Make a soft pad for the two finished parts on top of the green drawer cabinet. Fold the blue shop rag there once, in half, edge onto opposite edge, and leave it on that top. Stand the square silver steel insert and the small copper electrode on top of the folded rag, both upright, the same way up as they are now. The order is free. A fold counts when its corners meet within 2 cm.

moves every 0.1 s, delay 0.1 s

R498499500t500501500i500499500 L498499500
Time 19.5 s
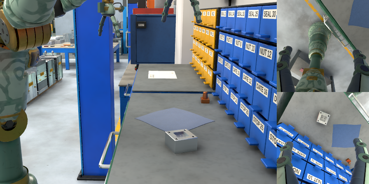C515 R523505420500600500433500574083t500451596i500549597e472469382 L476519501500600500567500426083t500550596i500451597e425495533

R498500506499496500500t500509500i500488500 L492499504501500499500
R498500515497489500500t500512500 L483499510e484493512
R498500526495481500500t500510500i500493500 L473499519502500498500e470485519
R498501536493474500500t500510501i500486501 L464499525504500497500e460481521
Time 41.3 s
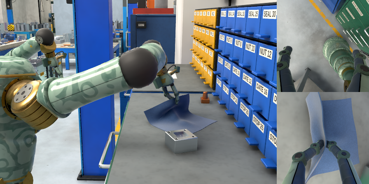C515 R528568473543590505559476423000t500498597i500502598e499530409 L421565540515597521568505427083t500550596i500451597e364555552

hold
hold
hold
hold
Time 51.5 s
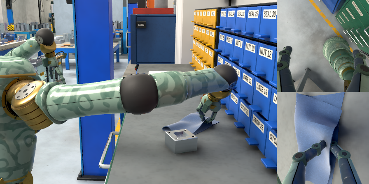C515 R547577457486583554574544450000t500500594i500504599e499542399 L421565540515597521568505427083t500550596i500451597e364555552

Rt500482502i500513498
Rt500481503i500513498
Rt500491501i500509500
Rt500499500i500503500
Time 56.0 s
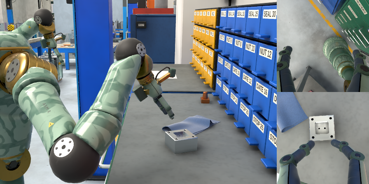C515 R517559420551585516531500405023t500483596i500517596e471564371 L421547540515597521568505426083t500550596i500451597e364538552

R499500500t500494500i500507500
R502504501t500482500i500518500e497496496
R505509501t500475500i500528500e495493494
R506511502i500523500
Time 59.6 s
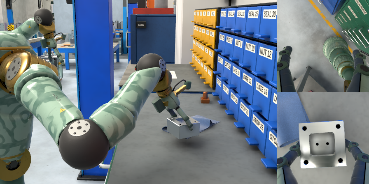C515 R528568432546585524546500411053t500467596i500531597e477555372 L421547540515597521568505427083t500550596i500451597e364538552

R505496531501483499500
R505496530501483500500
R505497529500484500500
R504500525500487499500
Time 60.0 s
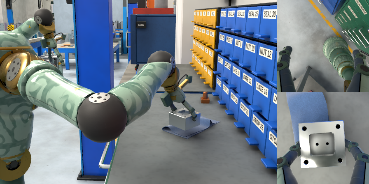C515 R532568446539585535567500426053t500467596i500531597e485542376 L421547540515597521568505426083t500550596i500451597e364538552

R503505519501493500500
R501505511501498500500
R499500504
hold
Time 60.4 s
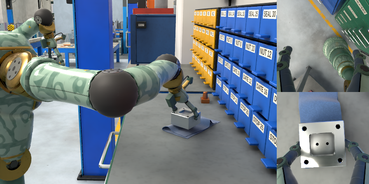C515 R533571452537585538572501430053t500467596i500531597e488536379 L421547540515597521568505426083t500550596i500451597e364537552

hold
hold
hold
R498502500
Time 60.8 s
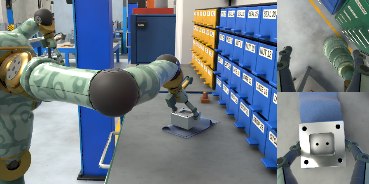C515 R533571452537585538572501430053t500467596i500531597e488536379 L421547540515597521568505427083t500550596i500451597e364537552

R497507500
R497507499
R497505499499500499500
R498502500
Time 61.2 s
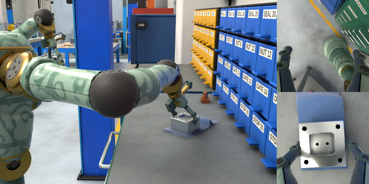C515 R533575452537585538572500430053t500467596i500531597e488536379 L421547540515597521568505426083t500550596i500451597e364537552

R498500500500500500500
R498499499
hold
R498497499
hold
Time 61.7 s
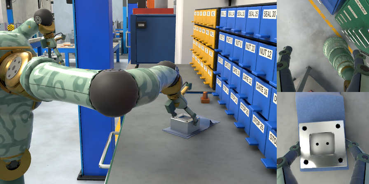C515 R533575452537585538572500430053t500467596i500531597e488536379 L421547540515597521568505427083t500550596i500451597e364538552

hold
hold
R498497499
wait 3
Rt500535489i500452474
R498499500t500518498i500472494
Rt500499500i500500501
Rt500498500i500502500
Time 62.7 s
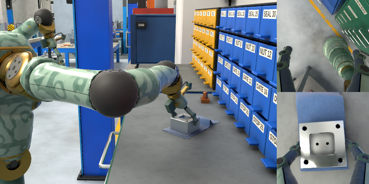C515 R533575452537585538572500430054t500467596i500532597e488536379 L421547540515597521568505427083t500550596i500451597e364537552

Rt500496500i500504500
R499499499t500491500i500510500
Rt500491500i500509500
Rt500494500
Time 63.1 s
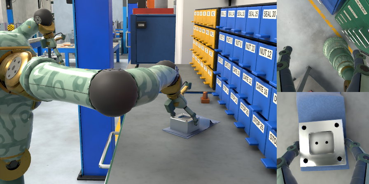C515 R533575452537585538572500430068t500460596i500539598e488536379 L421547540515597521568505427083t500550596i500451597e364538552

Rt500499500i500502499
Rt500502500
hold
R498494499
R498486499
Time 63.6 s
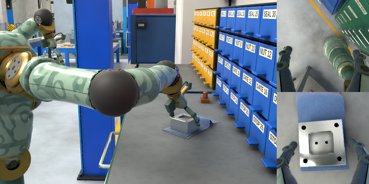C515 R533575452537585538572500430074t500457596i500542597e488536379 L421547540515597521568505426083t500550596i500451597e364538552

R501479500499500500500
R505474503497500499500
R514481509494501497500
R524495515491502495500
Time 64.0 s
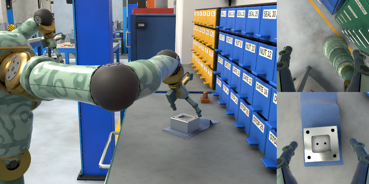C515 R535566453538585535571497430074t500458596i500542597e490528383 L421547540515597521568505427083t500550596i500451597e364538552

R530504519489502494500
R530507520489501495500
R526506517491501495500
R520504513493501496500
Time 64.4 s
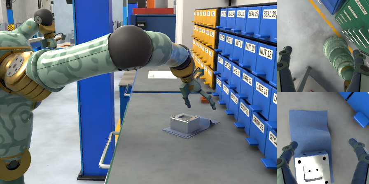C515 R548568461545587520569480430074t500458596i500542597e497516401 L421547540515597521568505426083t500550596i500451597e364538552

R511502508496501497500
R503501503
hold
hold
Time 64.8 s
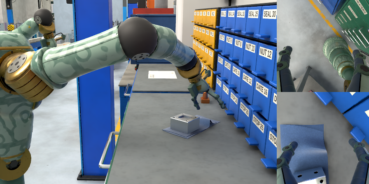C515 R553569464548586515567474431074t500458596i500542597e498515407 L421547540515597521568505426083t500550596i500451597e364537552

R499499499
hold
Rt500505500i500495500
R502502500
R504504501i500495500
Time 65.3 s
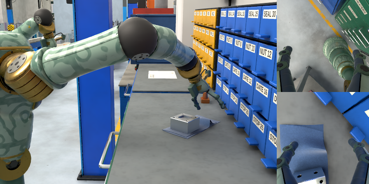C515 R553570464548586515567474431067t500461596i500539597e498515407 L421547540515597521568505427083t500550596i500451597e364538552

R505505501t500502500i500495500
R505506501t500502500i500495500
R505506501i500495500
R505506501t500497500i500495500
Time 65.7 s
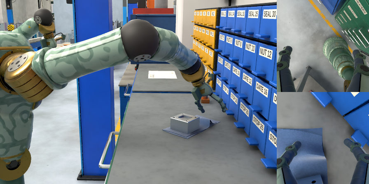C515 R556573465548586515567474431059t500464596i500534597e499516410 L421547540515597521568505426083t500550596i500451597e364538552

R503508501i500495500
R501508500499500500500i500495500
R500508499i500495500e503507504
R498508499i500495500
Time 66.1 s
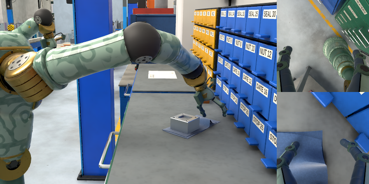C515 R557577466548586514568474431057t500460596i500528597e500518411 L421547540515597521568505427083t500550596i500451597e364538552

R498508498i500495500
R499507499i500495500
R500507499i500495500
R502506500i500495500
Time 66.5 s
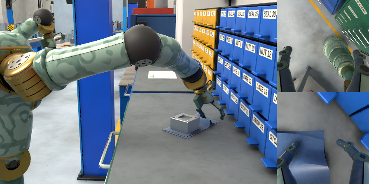C515 R557578466548586516567475431050t500462596i500523597e501519411 L420547540515597521568505427083t500550596i500451597e364538552

R504506501i500495500
R506506501i500495500
R506506502i500495500
R506506502i500495500
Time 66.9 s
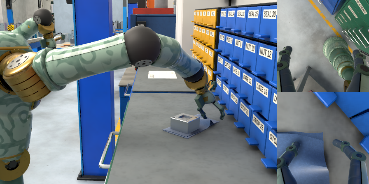C515 R558578467548587516568476431046t500461596i500518597e501520414 L420547540515597521568505427083t500550596i500451597e364538552

R505506502i500495500
R505505501i500495500
Ri500495500
Ri500495500
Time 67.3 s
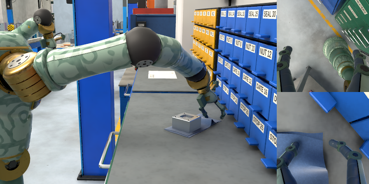C515 R560578468547587516568476431041t500460596i500512597e501520415 L420547540515597521568505427083t500550596i500451597e364538552

Ri500495500
Ri500495500
Ri500495500
Ri500495500
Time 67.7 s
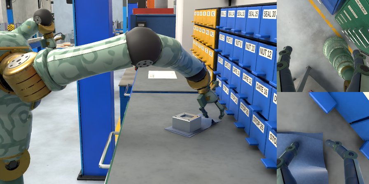C515 R560578468547587516568476431036t500460596i500507597e501520415 L420547540515597521568505427083t500550596i500451597e364538552

Ri500495500
Ri500495500
Ri500495500
Ri500494500
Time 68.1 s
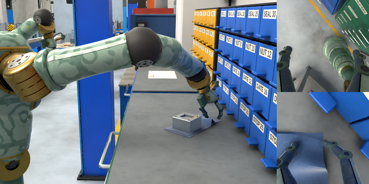C515 R560578468547587516568476431030t500460596i500502597e501520415 L420547540515597521568505427083t500550596i500451597e364538552

Rt500513501i500492496
Rt500526498i500479484
Rt500511501i500499500
Rt500505500
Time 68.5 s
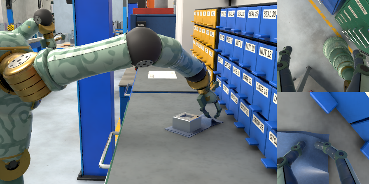C515 R560579468547587515568475431000t500479595i500487589e502520415 L421547541515597521568505427083t500550596i500451597e364538552

R500501498t500503501 L499499498
R500494498
R499487499500500499500
R499487499500499498500t500504500
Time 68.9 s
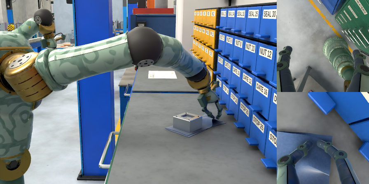C515 R560577468548586515568474431005t500481596i500497596e501519415 L421547540515597521568505426083t500550596i500451597e364538552

R498493498500498498500t500505500
R498497499501498498500t500505500
R498499499501498498500t500505500i500504500
R498499499500497497500t500505500
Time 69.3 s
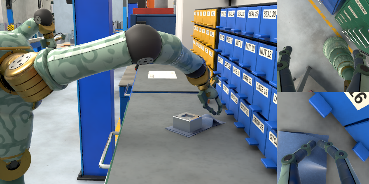C515 R560575468550585517569473433000t500486596i500497597e501518413 L421547540515597521568505426083t500550596i500451597e364538552

R499499499500497497500t500505500i500504500
R499499499501498498500t500505500
R498499499501498498500t500505500
R498499499501497498500t500505500
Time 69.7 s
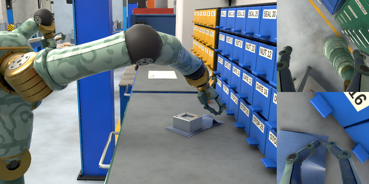C515 R560575468553583520570471435000t500492596i500502597e500518412 L421547540515597521568505427083t500550596i500451597e364538552

R499498499500497498500t500505500
R499498498500498497500t500505499i500498499
R498499499501498497500t500514492i500479487
R498499499501498498500t500523482i500468470
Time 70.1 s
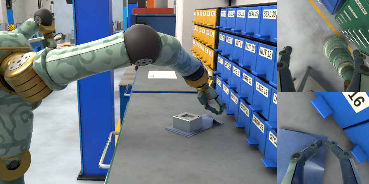C515 R560575468555580522572468438000t500496597i500502597e500518410 L421547540515597521568505427083t500550596i500451597e364538552

R498499499501498498500t500528474i500464456
Rt500526476i500465457
R499499499t500524478
Rt500522481i500464456
hold
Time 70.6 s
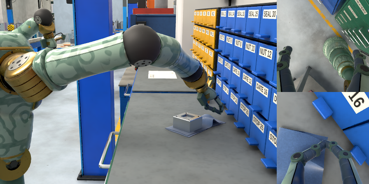C515 R560574467556579524572468439000t500500593i500502597e500518409 L421547540515597521568505426083t500550596i500451597e364538552

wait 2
R498503497
R497508494
R498510494
R499509495
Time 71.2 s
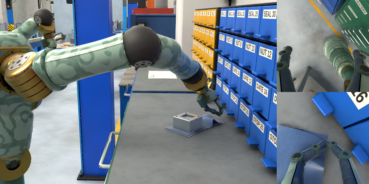C515 R560577466556579524572468439000t500500593i500502597e500519408 L421547540515597521568505426083t500550596i500451597e364538552

R499508497
R499506499
R500503501
R501500502
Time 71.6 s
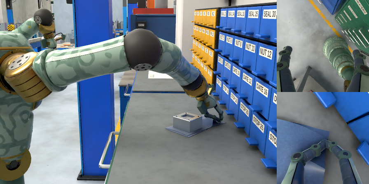C515 R560580465556579524572468439000t500500593i500502597e501521409 L421547540515597521568505427083t500550596i500451597e364538552

R502499502
R503500502
R503499503
R503499503e501497510
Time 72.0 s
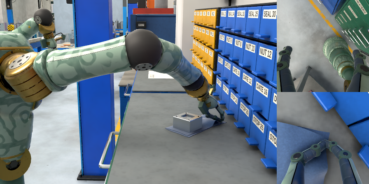C515 R561580466556579524572468439000t500500593i500502597e501521411 L421547540515597521568505426083t500550596i500451597e364538552

Re500496508
hold
hold
hold
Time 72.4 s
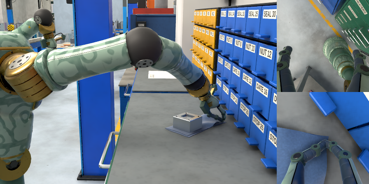C515 R562581467556579524572468439000t500500593i500502597e501520412 L421547540515597521568505426083t500550596i500451597e364538552

hold
hold
R499500499
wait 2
R500500500
R501498500
R499491501
R495482501
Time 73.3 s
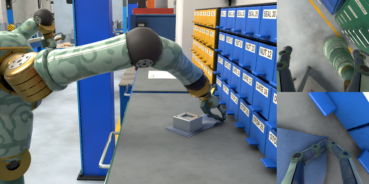C515 R563580467556579524572468439000t500500593i500502597e501519413 L421547540515597521568505427083t500550596i500451597e364538552

R489475500502501500500
R482471498504502500500
R470473496509504500500
R460477494514507500500
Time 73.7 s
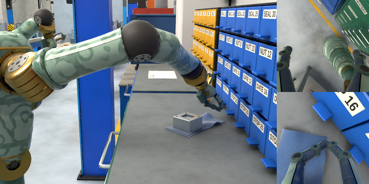C515 R557569467556578527571471436000t500500593i500502597e497514404 L421547540515597521568505427083t500550596i500451597e364538552

R456478493516508500500e488509461
R456479493516508500500
R458481493515507500500
R461482494513507501500
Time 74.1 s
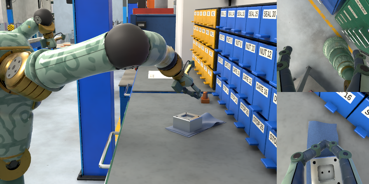C515 R538560465560570538563487423000t500500593i500502597e492521388 L421547540515597521568505427083t500550596i500451597e364538552

R468485495511506501500
R477489496508504500500
R488494498
R496498499501500500500
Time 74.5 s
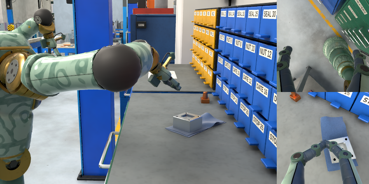C515 R526554463563565543557499418000t500500593i500502597e489526382 L421547540515597521568505427083t500550596i500451597e364538552

hold
hold
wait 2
R501499497500501500500
R503499493501503500500
